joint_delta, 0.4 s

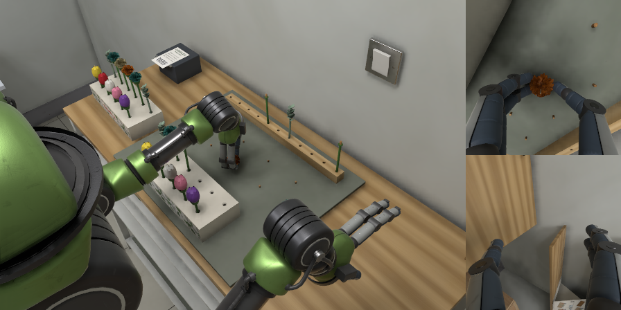R joints 4 -7 137 -3 -108 -4, 521 -258 234, 88 -6 -47, 47 5 88, 126, tips 0 -75 146, 12 74 147, -12 74 147. L joints -4 10 93 -25 -72 -140, 581 233 40, 0 0 -100, 82 58 0, 31, tips 0 23 145, 12 -25 147, -12 -25 147. Torso joints 704. Base. Camera 103 -487 909, 39 59 -70, 78 -62 -8

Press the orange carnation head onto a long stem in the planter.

R500501499500500500500i500500500m500500500 L513565514516433454484t500485494i500512496m500513496 B500500500
